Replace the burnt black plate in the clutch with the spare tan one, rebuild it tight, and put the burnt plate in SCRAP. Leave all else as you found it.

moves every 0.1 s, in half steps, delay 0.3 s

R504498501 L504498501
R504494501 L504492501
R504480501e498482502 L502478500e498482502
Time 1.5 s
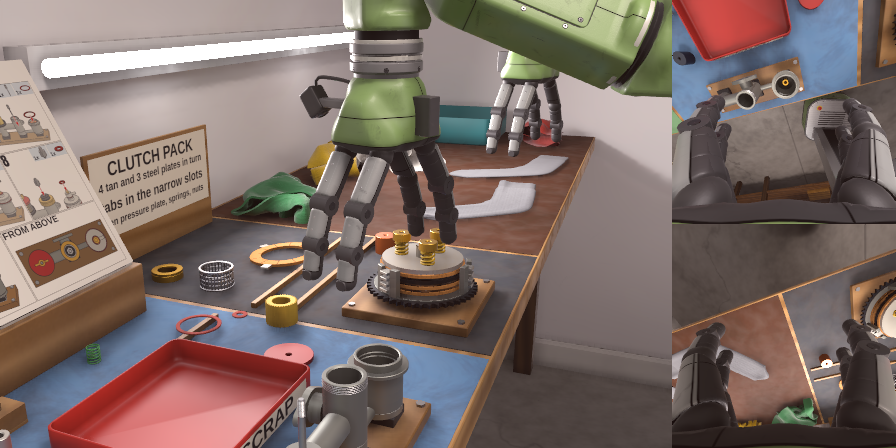C517 R576548523500600500434500425126t518426647i518574647m482574647r482426647e641501482 L512548397500600500566500575126t518574647i518426647m482426647r482574647e585506383

R502462498e498464502 L502460500e496466501
R502446498e498452502 L504448499e498452502
R504448499e498452502 L504450499e498452502
R504452501e497454504 L504452499e498454502
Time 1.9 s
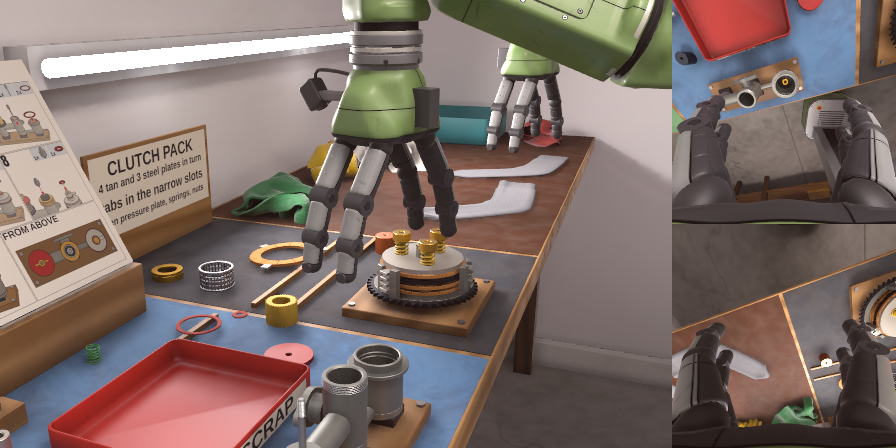C517 R576545523500600500434500425126t518426647i518574647m482574647r482426647e641499482 L511545397500600500566500575126t518574647i518426647m482426647r482574647e585505383

R504458501e498456502 L504456501e498458502
R504468501e498462502 L504466501e498464502
R504484499e500480502 L502484500e500480500
Le500494502
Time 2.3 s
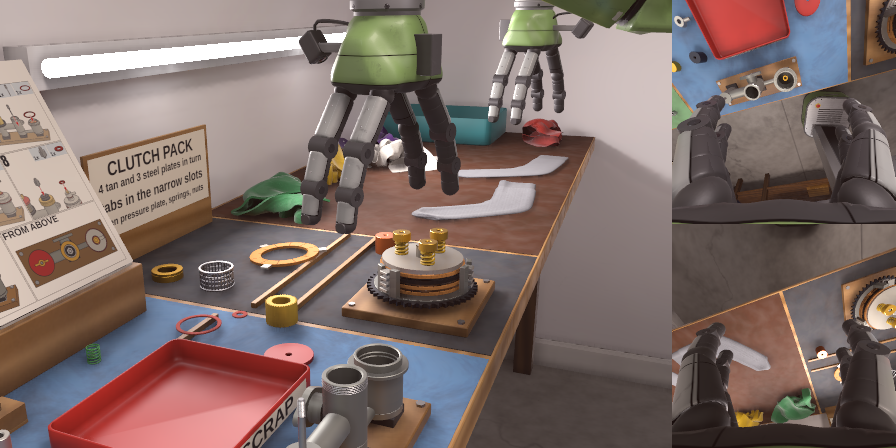C517 R576535523500600500434500425126t518426647i518574647m482574647r482426647e641489482 L512535397500600500566500575126t518574647i518426647m482426647r482574647e585495383

hold
hold
hold
hold
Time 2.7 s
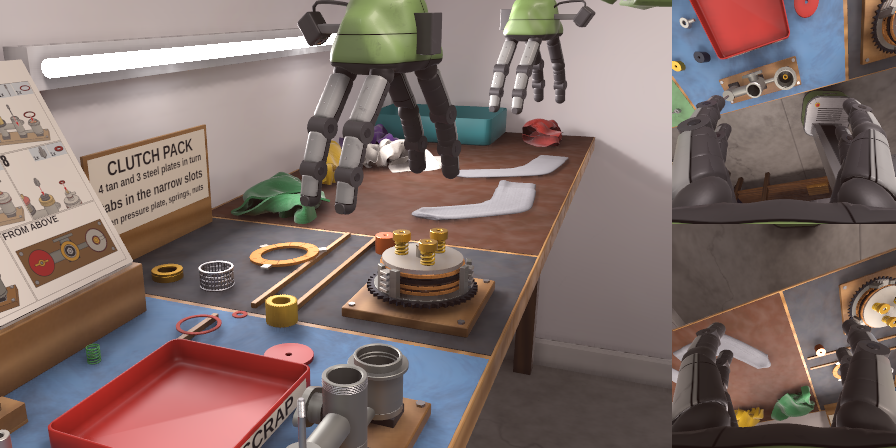C517 R576532523500600500434500425126t518426647i518574647m482574647r482426647e641485482 L512532397500600500566500575126t518574647i518426647m482426647r482574647e585490383

R504498501 B504500504
L504498501 B511500510
B520499518
B527499525
B534499531
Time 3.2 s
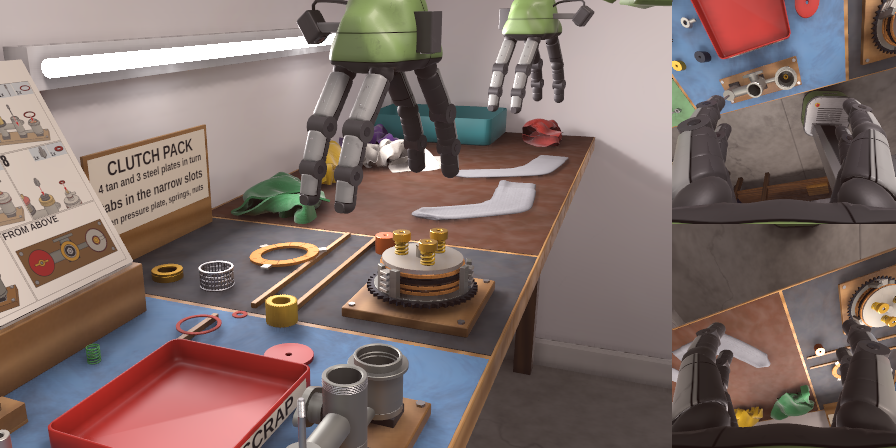C517 R575532523500600500434500425126t518426647i518574647m482574647r482426647e640485483 L511532396500600500566500575126t518574647i518426647m482426647r482574647e585490383

B540499536
B546499541
B550499546
B551500548
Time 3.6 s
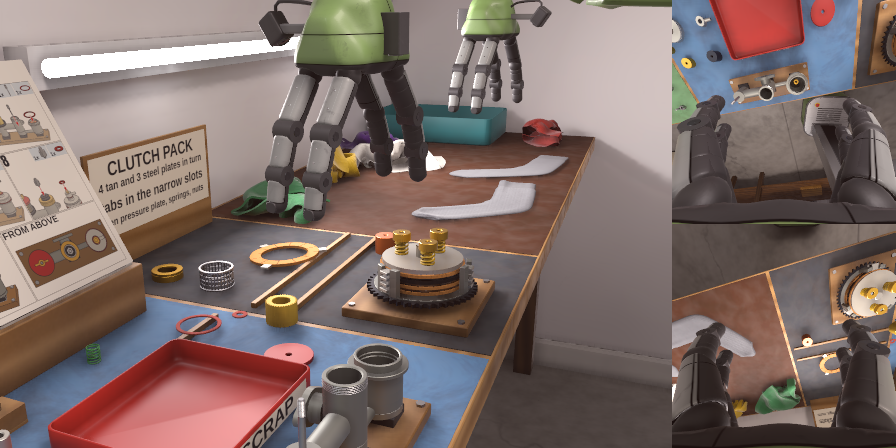C517 R557532523500600500440500420126t518426647i518574647m482574647r482426647e627485487 L503532392500600500560500580126t518574647i518426647m482426647r482574647e578490384

B552500549
B553500548
B552499547
B549499545
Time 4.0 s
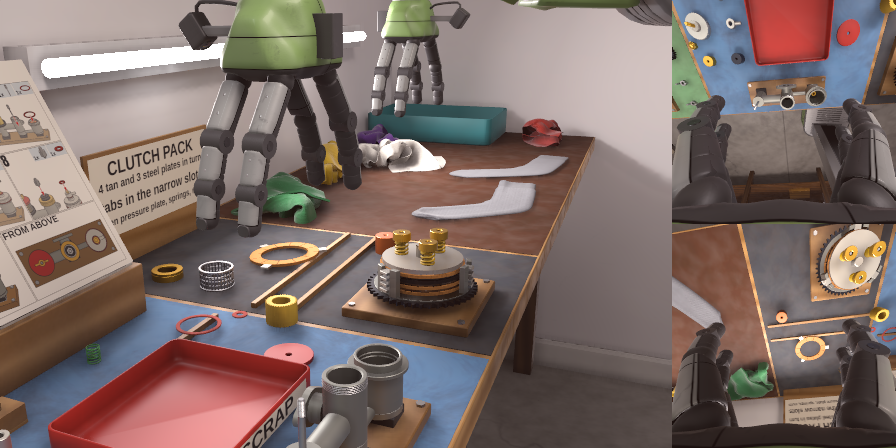C517 R526532520500600500451500413126t518426647i518574647m482574647r482426647e601485493 L490532383500600500549500587126t518574647i518426647m482426647r482574647e566490385

B545499542
B541500538
B535500532
B528499526
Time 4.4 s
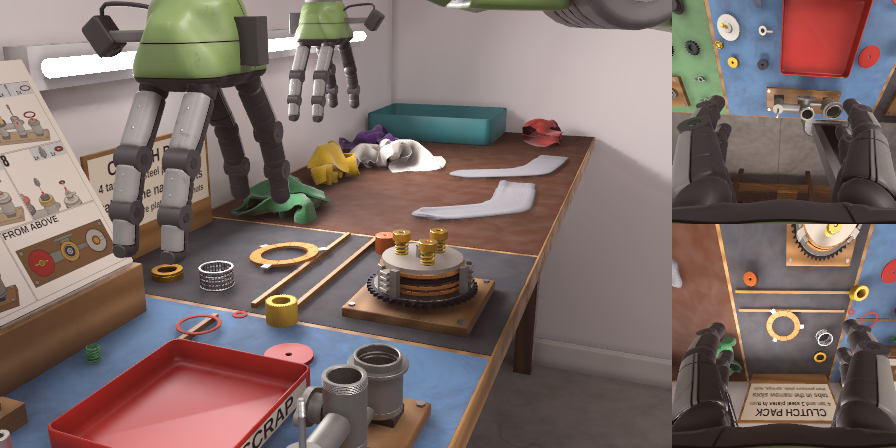C517 R494532512500600500464500407126t518426647i518574647m482574647r482426647e572485496 L477533372500600500536500593126t518574647i518426647m482426647r482574647e553490384

B520499518
B512499511
hold
hold
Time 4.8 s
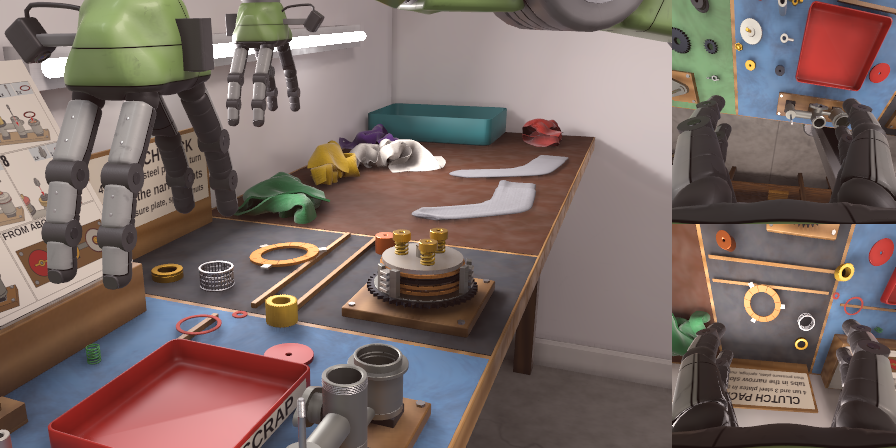C517 R475532505500600500472500404126t518426647i518574647m482574647r482426647e552485496 L470533363500600500528500596126t518574647i518426647m482426647r482574647e544490382

hold
hold
hold
hold
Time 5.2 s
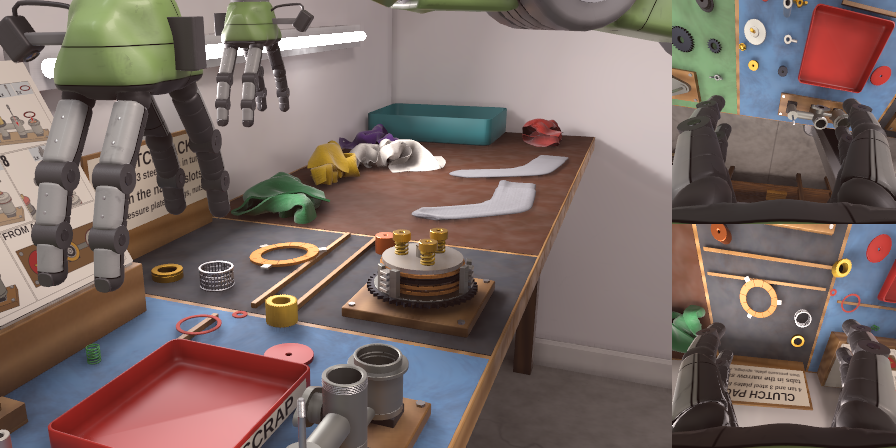C517 R473532504500600500473500404126t518426647i518574647m482574647r482426647e549485495 L470532362500600500527500596126t518574647i518426647m482426647r482574647e542490382

hold
hold
hold
R519502511 L511498510500514500500t500499500i500501500m500501500r500499500
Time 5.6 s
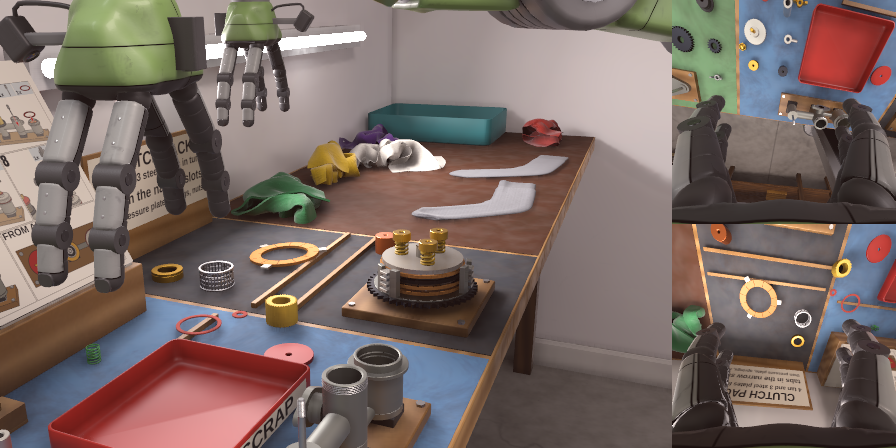C517 R472532504500600500473500404126t518426647i518574647m482574647r482426647e548485496 L469532362500600500527500596126t518574647i518426647m482426647r482574647e541490382

R529508520500498502500 L515502520500530500500t500493500i500507500m500507500r500493500
R546516535 L521504533500550502500t500488500i500512500m500512500r500488500
R558520545500496500500 L528504542500564502500t500489500i500511500m500511500r500489500
R573526557500496498500 L535508553500582500500t500491500i500511500m500511500r500489500
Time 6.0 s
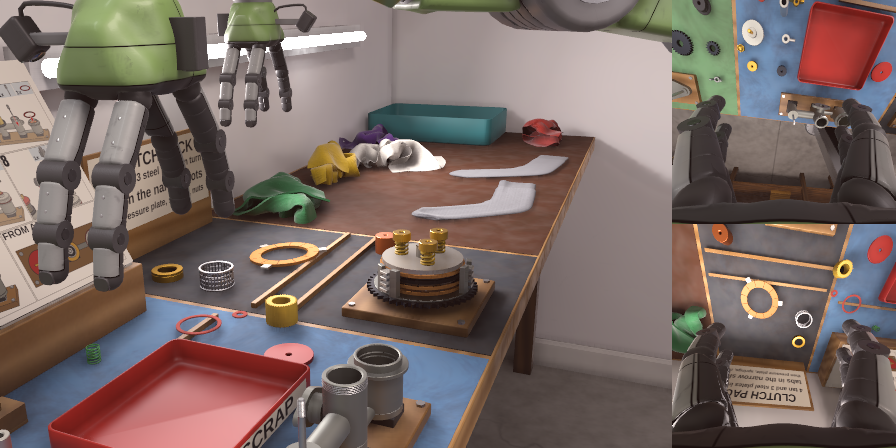C517 R474533505500600500473500404126t518426647i518574647m482574647r482426647e549485496 L470533363500600500533500594126t518573647i518427647m482427647r482573647e542490382

R584530563500494498500e531514510 L540510560500594498500t500494500i500511500m500511500r500489500e529532522
R591532568500494500500e570528518 L544512563500602498500t500496500i500511500m500511500r500489500e514520514
R595534570500494500500 L543512565500604500500t500495500i500511500m500511500r500489500
R595534570500494500500 L543512565500604500500t500493500i500511500m500511500r500489500
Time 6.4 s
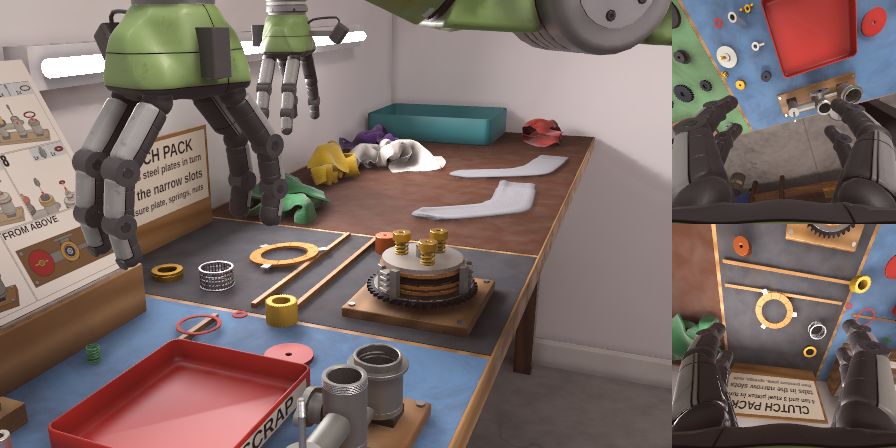C517 R486537515500600500476500403126t518426647i518574647m482574647r482426647e559491499 L476534372499600500575501566101t518559647i518442647m482442647r482558647e548494386

R593534570500494498500 L543512565500604500500t500492500i500511500m500511500r500489500
R589532567500494498500 L541512565502606498500t500491500i500512500m500512500r500489500
R584532565 L541512565502606498500t500491500i500512500m500512500r500488500
R577530557500496498500 L541512565500606498500t500491500i500512500m500512500r500488500
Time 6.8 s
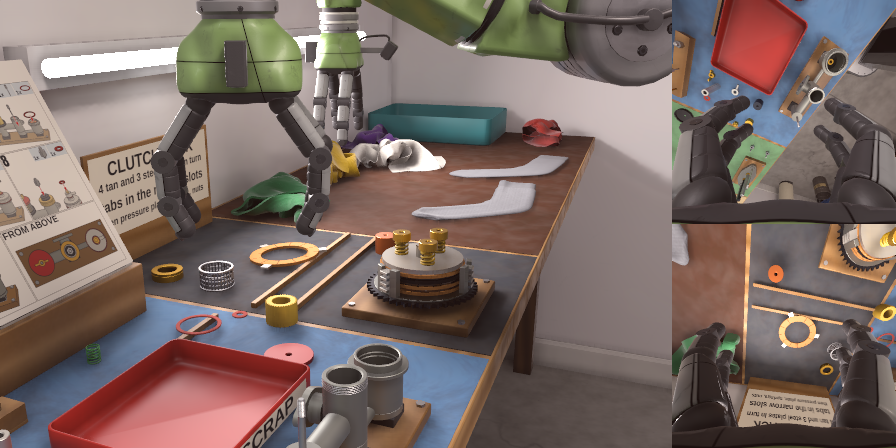C517 R505544529499600500481499402126t518426647i518574647m482574647r482426647e575497502 L484537386499600499600501497080t518552647i518455647m482455647r482545647e556500391

R568528550502496498500 L541514565500604498500t500492500i500511500m500511500r500489500
R551532538502496500500 L542512563500604498500t500489500i500506500m500506500r500494500
R537540525 L544512563500604498500t500488500i500504500m500504500r500496500
R522542515 L544512563500606500500t500498499i500503499m500503499r500497499
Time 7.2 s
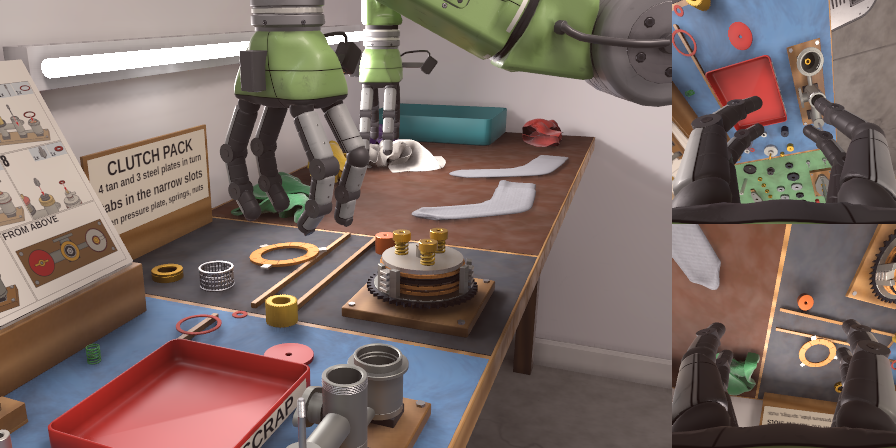C517 R522551542499600499484499401126t518426647i518574647m482574647r482426647e586501503 L493539400500600500570500428055t518540647i518469647m482469647r482531647e563505394

R511536508 L542514563502606500500t500490497i500517495m500517495r500483495
R504520501 L542512563502606498500t500497500i500501500m500501500r500499500
R502506498 L542512563500604498500t500496501i500496501m500496501
L542512563500604498500r500508502
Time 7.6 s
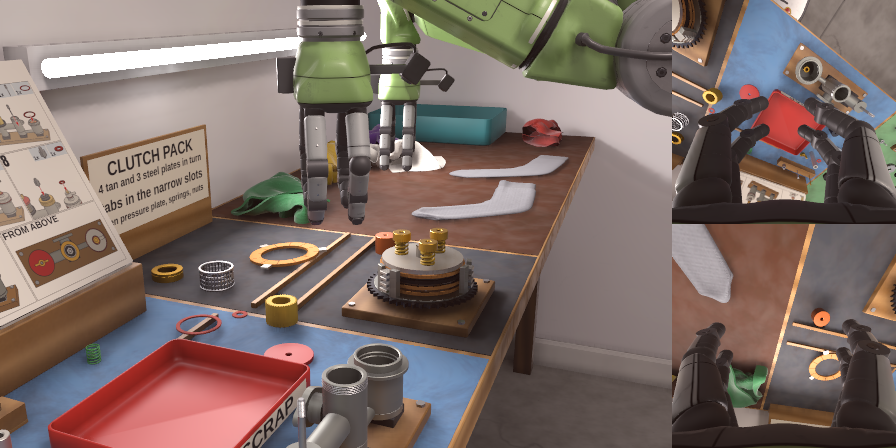C517 R529559548499600500485500401126t518426647i518574647m482574647r482426647e591505503 L501542413499600499501499400039t518531646i518476646m482476646r482524646e570507396

Re493522503 L542512563500606498500
Re495522505 L544512563502606500500
L543512565502606500500
Re497510504 L541512565502604498500e507498505
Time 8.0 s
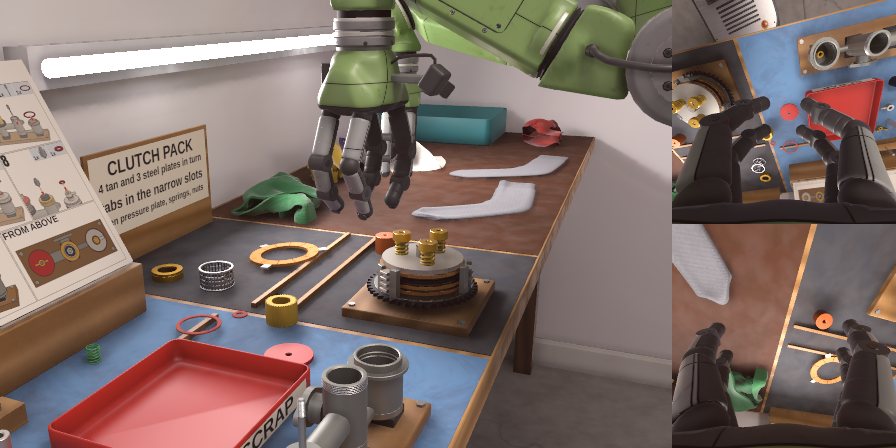C517 R529561548499600500485500401126t518426647i518574647m482574647r482426647e591506502 L509545427500600499432500426034t518526647i518476646m482476646r482524647e575510397

L542512563500604498500e505490507
L542512563502606500500e503496507
L542512563502606500500e501502510
L542512561502606498500e498502514
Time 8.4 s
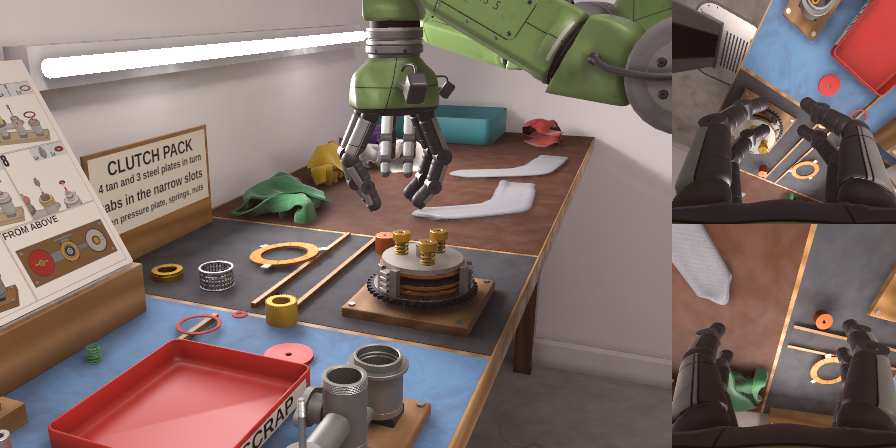C517 R529561548499600500485500401126t518426647i518574647m482574647r482426647e591509503 L518547440500600499400500494034t518525647i518475646m482475646r482525647e576511398

L542512563502606498500e495502518
L542512563502606500500e495502520
L542510563502604500500e495502520
Re500498500 L542510561502600500500e494506525
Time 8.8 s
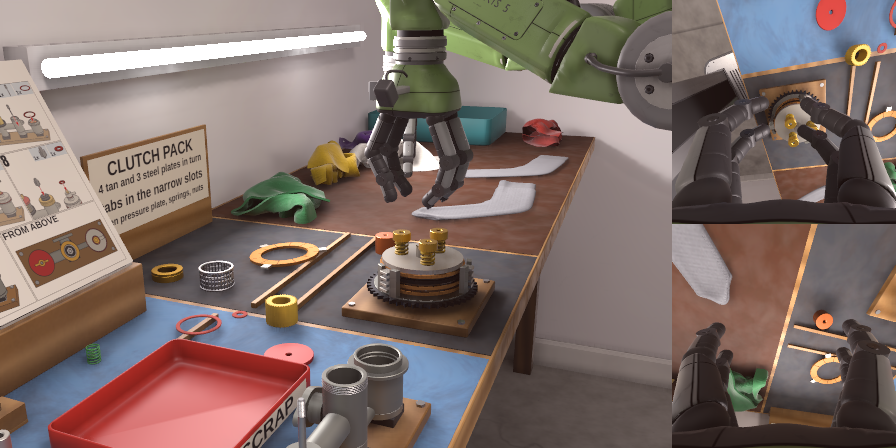C517 R529561548499600500485500401126t518426647i518574647m482574647r482426647e591509503 L526550454500600499424501565034t518525647i518475646m482475646r482525647e577511400

L538510556502594500500
L533510549500584498500
L528510542500574498500
L524520532502558500500
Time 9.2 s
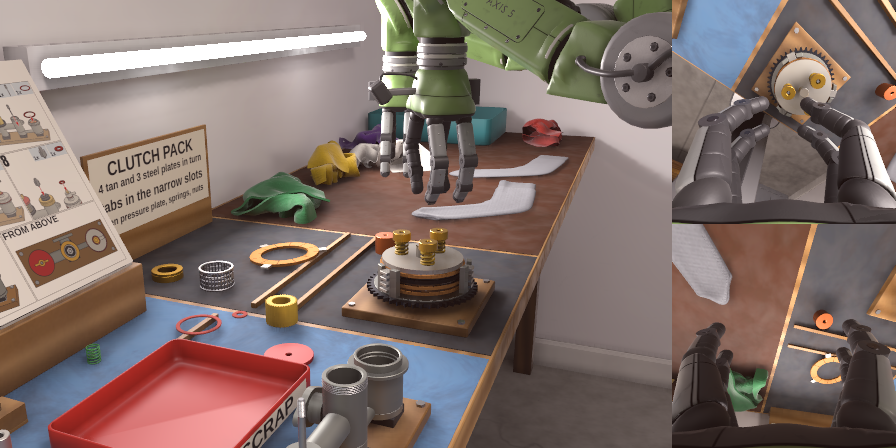C517 R529561548499600500485500401126t518426647i518574647m482574647r482426647e591509503 L535553467500600499487501599034t518525647i518475646m482475646r482525647e576511405

L519532523502542500500
L510536512502524500500
L505530505502510500500
L502518498
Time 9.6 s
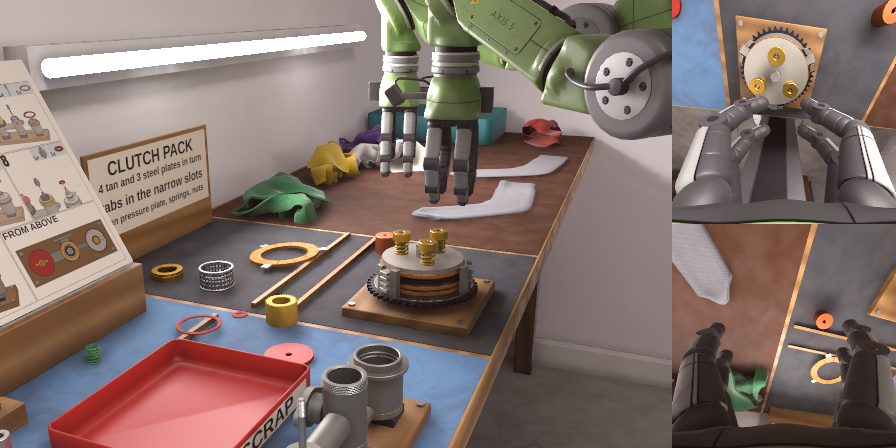C517 R529561548499600500485500401126t518426647i518574647m482574647r482426647e591509503 L540557476500600499535501594034t518525647i518475646m482475646r482525647e574515410

L502508498
L501502496500500500500
hold
hold
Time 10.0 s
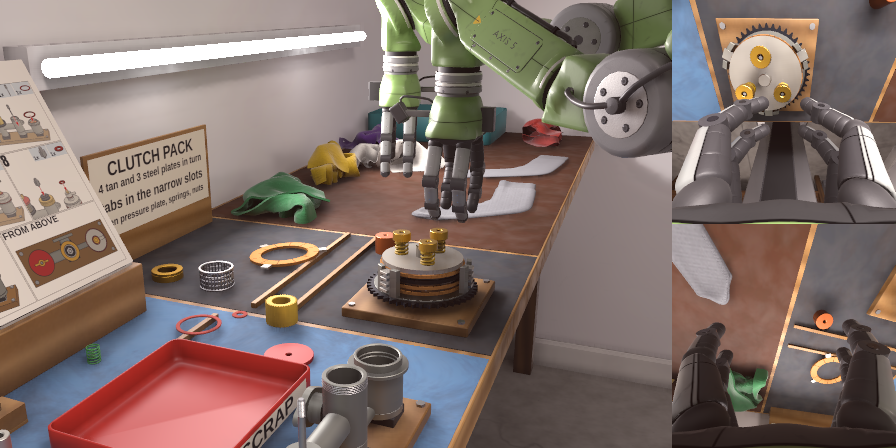C517 R529561548499600500485500401126t518426647i518574647m482574647r482426647e591509503 L541562477500600500543500590034t518525647i518475646m482475646r482525647e575519411

hold
hold
hold
R503496496 L503498496
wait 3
L501508496
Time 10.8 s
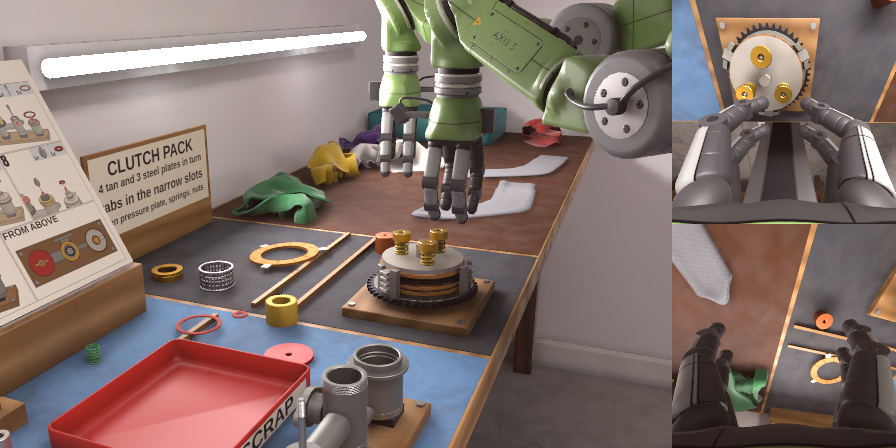C517 R529561548499600500485500401126t518426647i518574647m482574647r482426647e591509503 L541562477500600500543500590034t518525647i518475646m482475646r482525647e575519411

L499518496
L499526496
L501530496t500497500i500502500m500502500r500497500
L500526498t500491500i500508500m500508500r500492500
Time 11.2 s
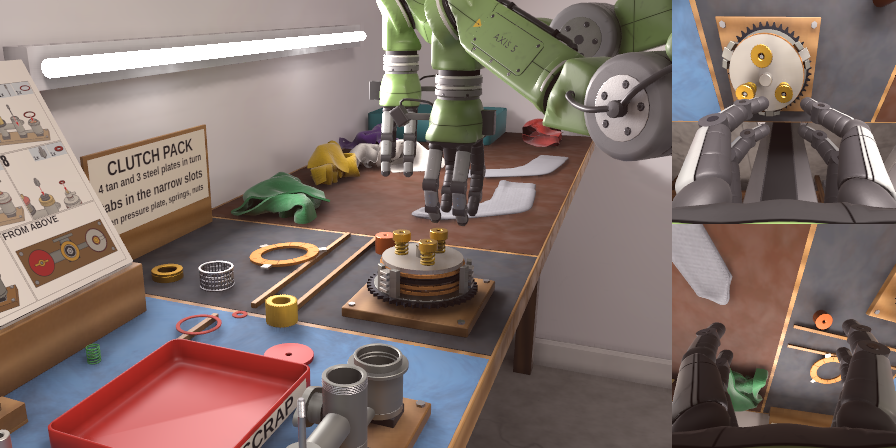C517 R529561548499600500485500401126t518426647i518574647m482574647r482426647e591509502 L541563477500600500543500590034t518525647i518475646m482475646r482525647e575520411

L500520498t500497499i500503499m500503499r500497499
L502510498t500493498i500511497m500511497r500489497
L503504496t500499500i500503500m500503500r500496500
Lt500501500i500498501m500502501
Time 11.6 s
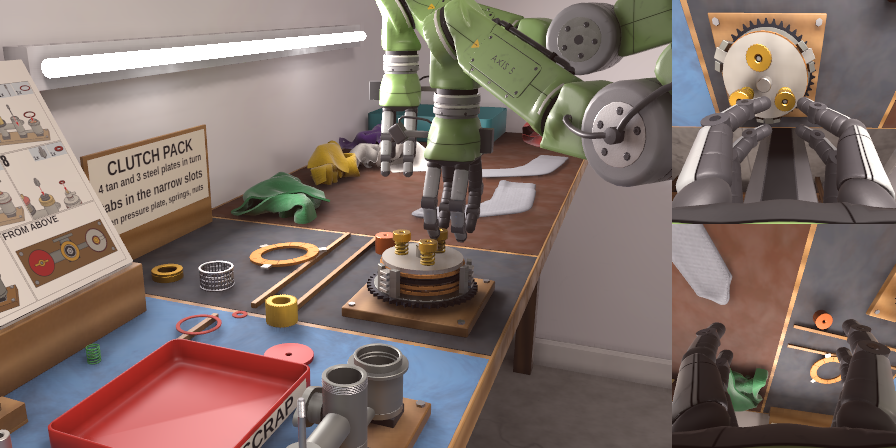C517 R529561548499600500485500401126t518426647i518574647m482574647r482426647e591509502 L540569477500600500543500590025t518520647i518479647m482479647r482521647e575526411

Lm500501502r500499502
Lt500493498i500508498m500506498r500494498
Lt500487496i500517494m500515494r500485494
L500500498t500483493i500523490m500519490r500481490
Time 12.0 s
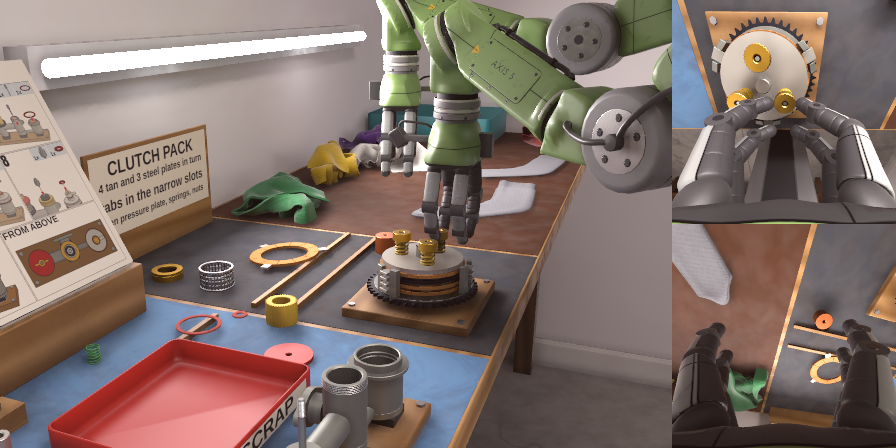C517 R529561548499600500485500401126t518426647i518574647m482574647r482426647e591509502 L541570477500600500543500590024t518521647i518480646m482483646r482516646e575527410

Lt500487495i500517493m500510495r500490495
Lt500493498i500510497m500499501r500501501
Lm500499501r500501501
Lt500494498i500508497m500498501r500502501
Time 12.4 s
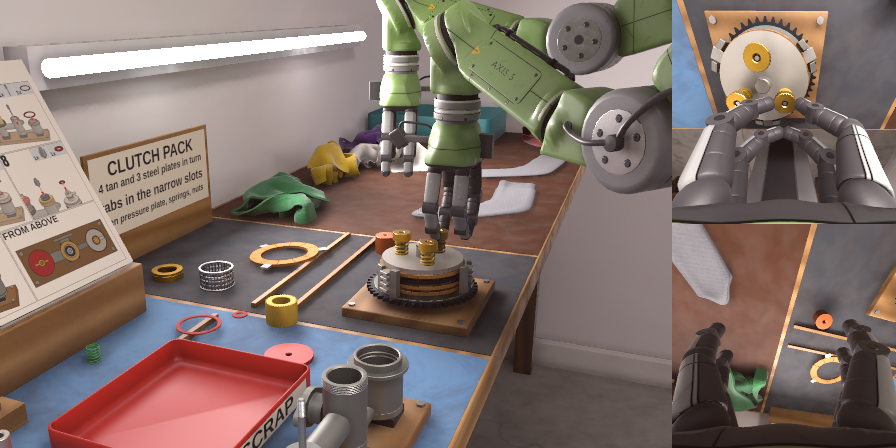C517 R529561548499600500485500401126t518426647i518574647m482574647r482426647e591509502 L541570477500600500543500590019t518518646i518483646m482494642r482505642e575527410

Lt500493498
Li500509497
Lt500490497i500512496m500503499r500497499
L502500502500468500500t500489496i500514495m500505498r500495498
L503500510500422500500t500486494i500518492m500509495r500491495
L502500514500390500500t500484493i500522491m500511494r500489494
L500500516500382500500t501482492i500524489m500514493r500486492
